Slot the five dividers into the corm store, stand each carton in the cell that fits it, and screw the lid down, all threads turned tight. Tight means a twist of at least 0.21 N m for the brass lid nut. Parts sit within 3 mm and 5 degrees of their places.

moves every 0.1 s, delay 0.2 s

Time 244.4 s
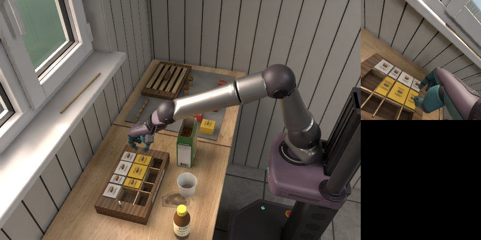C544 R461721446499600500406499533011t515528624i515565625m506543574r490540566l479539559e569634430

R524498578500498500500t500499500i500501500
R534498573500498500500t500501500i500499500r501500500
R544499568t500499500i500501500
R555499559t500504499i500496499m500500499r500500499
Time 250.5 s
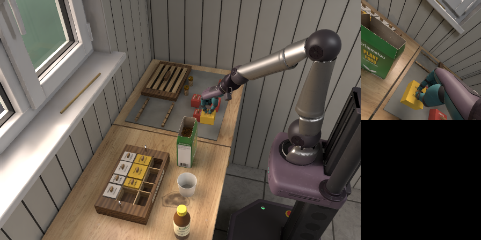C544 R530730505500600500405500530000t515540624i516556625m506545563r490542556l478541551e606620454

R500494499
R499485497
R494469494
R488454491
R472449487
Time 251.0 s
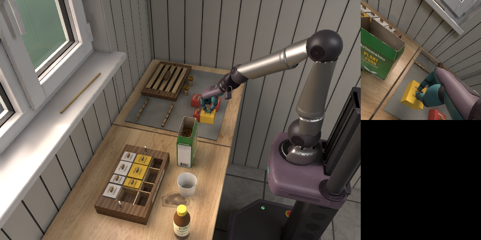C544 R530727504500600500404500530000t515540624i516556625m506545563r490543556l478541551e606620453

R452457482
R433471478500499500500
R421484476
R417492473
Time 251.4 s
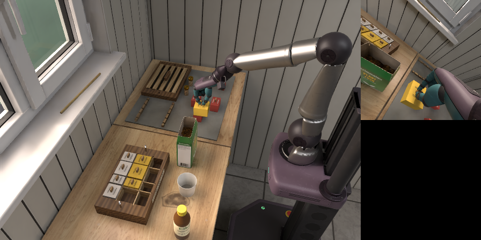C544 R519712500500600500404500529000t515540624i516556625m506545563r490543556l478541551e611620449

R418497469
R422499463
R425501457500499501500
R430501450
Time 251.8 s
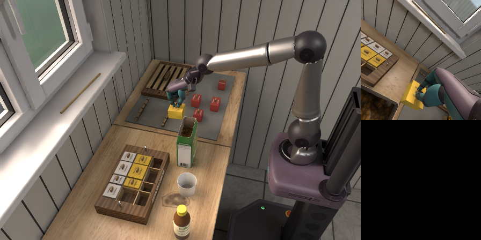C544 R491710491501600500404501529000t515540624i516556625m506545563r490543556l478541551e596622455

R436500442
R445499435
R455498428500499501500
R465499423
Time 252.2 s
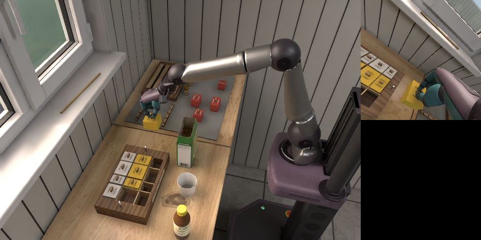C544 R467710474501600500404501528000t515540624i516556625m506545563r490543556l478541551e578627454

R475499420
R482499417
R487500414500499501500
R490504413
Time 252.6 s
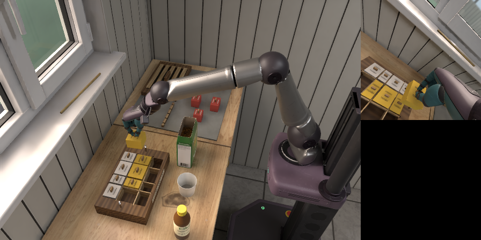C544 R455710449501600500404501527000t515540624i516556625m506545563r490543556l478541551e568632444

R490510414
R492524428499500501500
R494541449
R498550474
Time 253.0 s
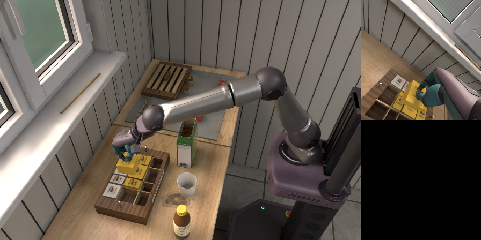C544 R450712419500600500403500526000t515540624i516556625m506545563r490543556l478541551e564637431

R500545490
R501531497
R501516499
hold
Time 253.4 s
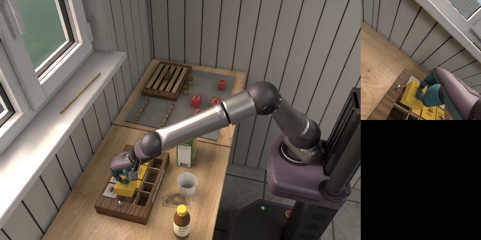C544 R449727409500600499404500526000t515540624i516556625m506545563r490543556l478541551e558644423

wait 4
R502498501
R502498502
hold
hold
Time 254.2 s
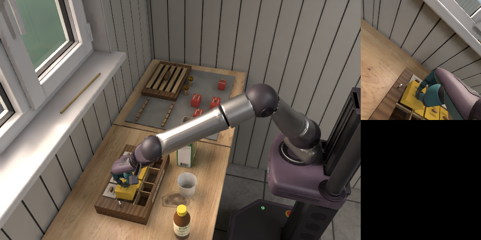C544 R449730409499600499404500526000t515540624i516556625m506545563r490543556l478541551e557645422

hold
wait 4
R502501501501501501500
R503503500
R503505500502503501500
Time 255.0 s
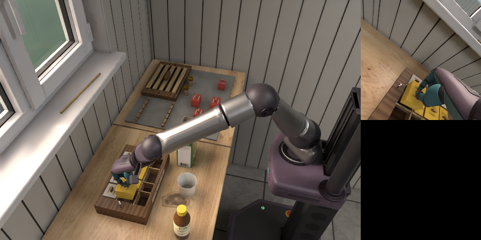C544 R449730409499600499404500526000t515540624i516556625m506545563r490543556l478541551e558645422

R502506499502503502500
R502508500502503502500
R502510501
R502512501
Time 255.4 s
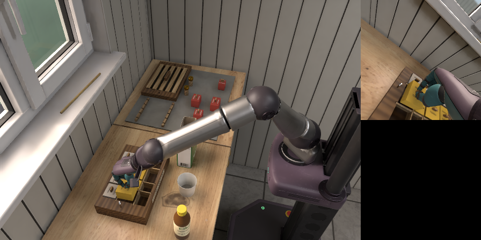C544 R449732409498600501404498529000t515540624i516556625m506545563r490543556l478541551e558646420

R501512502500501500500
hold
R501503500
hold
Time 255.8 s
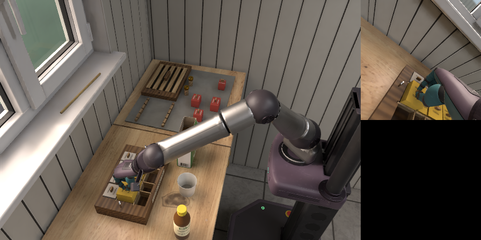C544 R449736409497600502405497530000t515540624i516556625m506545563r490543556l478541551e557647418

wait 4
R502499501
hold
Rt503511497
hold
hold
R501506501
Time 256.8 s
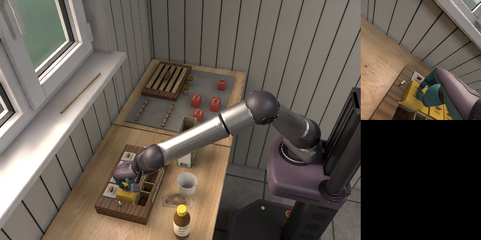C544 R449737409497600502405497531000t515540624i516556625m506545563r490543556l478541551e557648417

R501513501
R501519502
R501518502t501508497i501491497
R502512501t500503499i500497499
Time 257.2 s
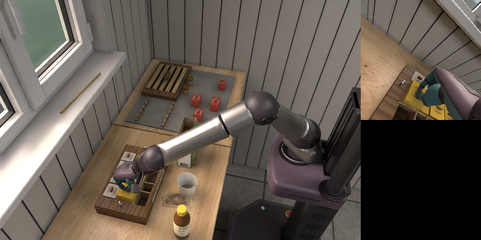C544 R449739409497600502405497531000t516540625i516556625m506545563r490543556l478541551e557648417

Rt500499500i500501500
Rt500497500i499503500
Rt500495500i499505500
R501500501t500485499i499513499m500498503r500498504l500499501
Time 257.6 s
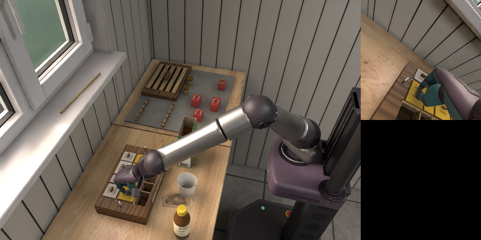C544 R449744409497600502405497531000t515539625i516557625m506545563r490543556l478541551e555650415

Rt500488500i499511500m500499503l501498505
Ri500506500m500499508r500498507l500499504
Rt500498500r500500504l500499503
Ri500498500m500501505r500500502l500500502
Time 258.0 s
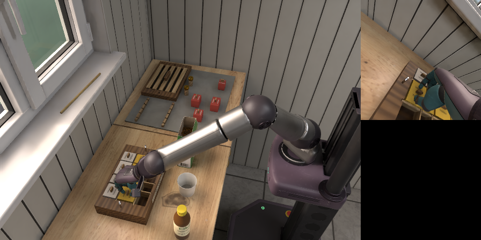C544 R449744409497600502405497531013t515528624i515568625m507544565r490542559l478540553e555650415

Rm500500502r500500502
Rm500500502l501500502
R501497501m500500502
R501489501m500500502r500500502l500500502
R503477503l500500502
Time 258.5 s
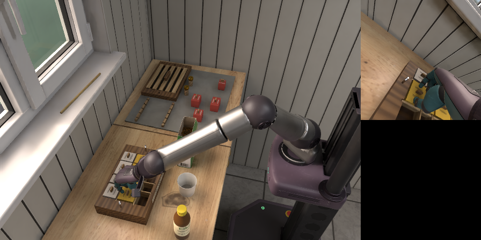C544 R449744409497600502405497531015t515526624i515568625m507543572r490541564l478540557e555650415

R507462510
R513451521t500501500i500499500r500499501
R519447540t500505499i501495499m500500499r500499499l500500499
R523451557t499500500i501500500m500500501r500499500l501500500
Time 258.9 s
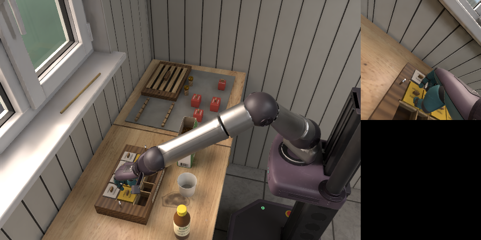C544 R450738410497600502405497531015t515526624i515568625m507543574r490541565l479539559e557647417

R523465572500499499500t500504499i500496499m499500500
R522479579t500498501i499502501m499500501l500500501
R521491582499499498500t501503500i500497500l500499500
R523497583499499498500t500500501i500499501
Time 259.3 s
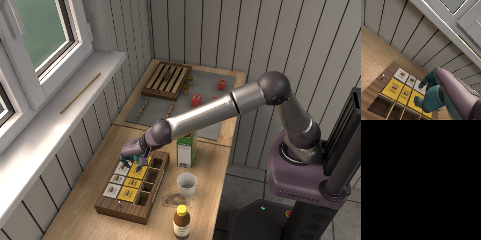C544 R455723423497600502405496531011t515528624i516566625m507543574r490540565l479539559e566636428

R526499583500499498500t500504499i500496499l500500499
R531500582501498499500t500499500i499500500l500501500
R536499579502499499500t499500500i499500500
R542498577503499499500t500499500i500501500l500500501
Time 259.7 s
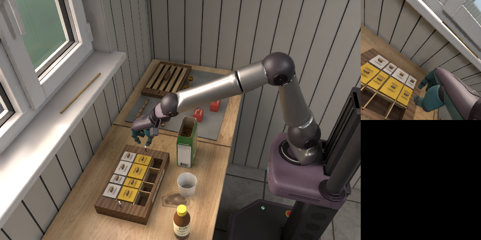C544 R464720454499600502404499529009t515530624i516564625m506543574r490540566l479539559e572630443

R546498575503499498500t500504499i501495499m500500499l500500499
R550498574504499498500t500499500i500499500m501500500l500499500
R553500570505499498500t500503499i500496499
R556500566506499498500t501507498i501494498m500500498r500501498l500500498
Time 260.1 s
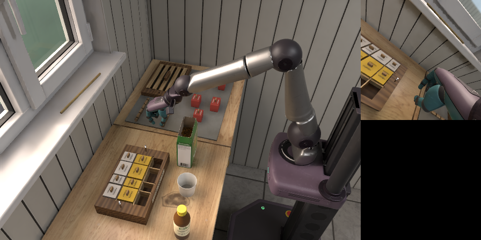C544 R477720480501600504404499528008t515530624i516563625m506543574r490540566l479539559e580627454

R559500562507499498500t501510498i501491497m500500497r500500497l501501497
R562500560507499498500m500500497
R563503558507499498500t499494502i499507502m500500502r500500502l500500502
R561510555507499498500m500500502r500500502l500500502
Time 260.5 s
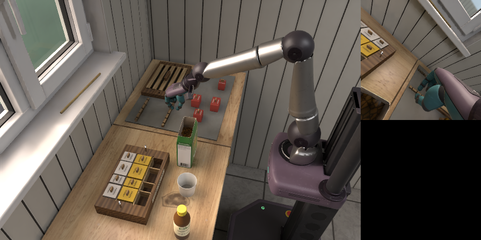C544 R493720500502600510404500527001t516535623i516558624m506543573r490540565l478539558e591624461

R550526544506499498500
R535540532m500500501r499500501l500500501
R520544517502499499500
R509537508
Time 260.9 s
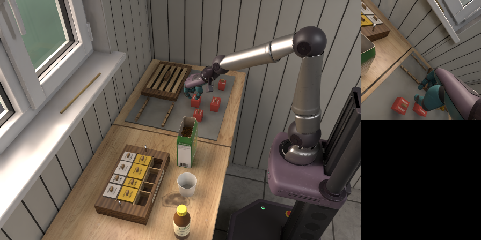C544 R515723521504598518403500525006t515532624i516562625m507543573r491540565l479539559e599623464

R503523502
hold
hold
hold
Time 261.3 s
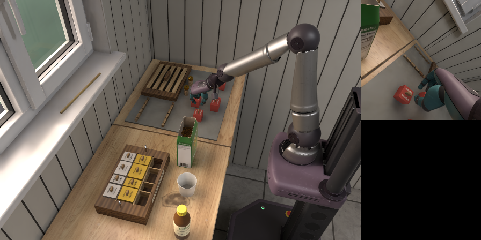C544 R520735526505598520403500525007t515531624i516563625m507543574r490540566l478539559e598625473

hold
hold
R501499499
R501500499
hold
R501500499
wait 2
R502505499500501500500
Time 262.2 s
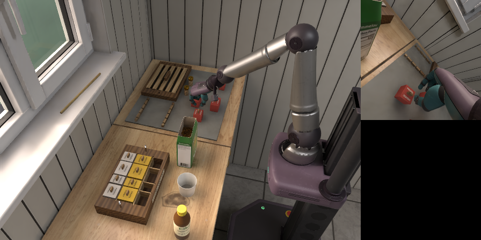C544 R520737525505598520403500525007t515531624i516563625m507543574r490540566l478539559e597625474

R502512499500502500500
R502519499500503500500
R501522500
R501520499
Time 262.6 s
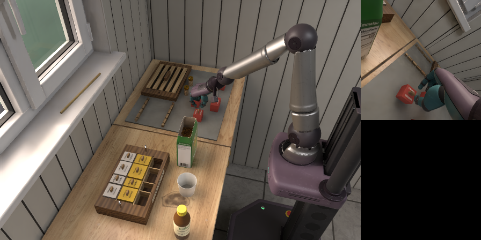C544 R520740525506598520403500526007t515531624i516563625m507543574r490540566l478539559e597626474

R502517499
R502510499
hold
R501501500
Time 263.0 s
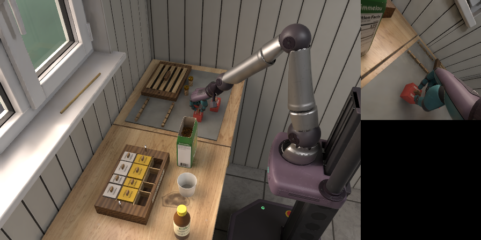C544 R520746525506598520404500527007t515531624i516563625m507543574r490540566l478539559e594628479

Ri500497500
hold
Ri500496500
R501499499i500496500
R501497499i500496500
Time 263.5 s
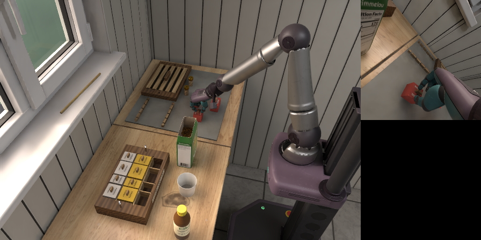C544 R520747525506598520404500527007t515530624i516561625m507543574r490540566l478539559e594628480

R501490499i501495500
R500482500i501495500
R501470501i501495500
R501464500i500495500
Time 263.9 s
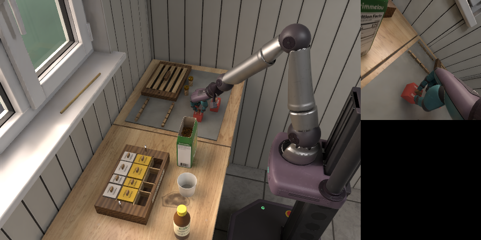C544 R520745525506598520404500527004t515530624i516557626m507543574r490540566l478539559e594628479

R501464500t500504499i500497499
R501470500t501509498i501493497m500500498r500501498l501500499
R500481500t500505500i500498499m499500500r501500500l501500500
Rm500500501
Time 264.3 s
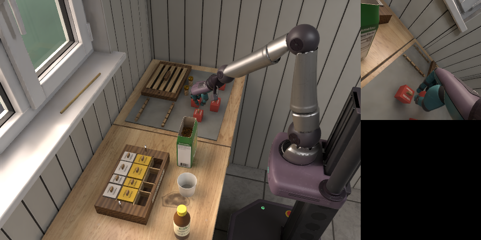C544 R520736525506598520404500527001t515531624i516552626m507543574r490540566l478539559e597625471

R501497500t499503501r500500501l500500501
Rt500505500
Rt500506500
Rt500507500
